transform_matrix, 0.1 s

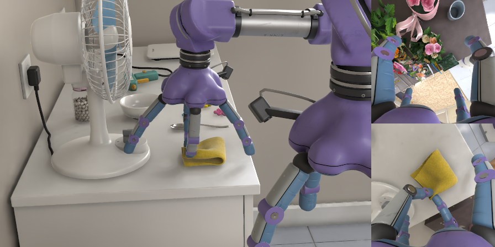R 773 -337 857, 9 -2 -100, 17 99 0, 3, tips 0 -13 175, 123 0 173, 0 10 174, -124 0 173. L 736 258 990, 0 0 -100, 0 -100 0, 195, tips 0 110 179, 110 0 179, 0 -110 179, -110 0 179. Camera 1038 788 1376, -21 -90 -37, -97 24 -4
right matrix: -0.982 0.167 0.086 0.773 0.166 0.986 -0.018 -0.337 -0.088 -0.003 -0.996 0.857; gripper: 0.003; thumb: 0.000 -0.013 0.175; index: 0.123 0.000 0.173; middle: 0.000 0.010 0.174; ring: -0.124 0.000 0.173
left matrix: 1.000 0.000 0.000 0.736 0.000 -1.000 0.000 0.258 0.000 0.000 -1.000 0.990; gripper: 0.195; thumb: 0.000 0.110 0.179; index: 0.110 0.000 0.179; middle: 0.000 -0.110 0.179; ring: -0.110 0.000 0.179

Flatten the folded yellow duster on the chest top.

right matrix: -0.982 0.167 0.093 0.773 0.168 0.986 -0.002 -0.334 -0.092 0.014 -0.996 0.857; gripper: 0.029; thumb: 0.000 -0.026 0.179; index: 0.145 0.000 0.158; middle: 0.000 0.026 0.180; ring: -0.146 0.000 0.157
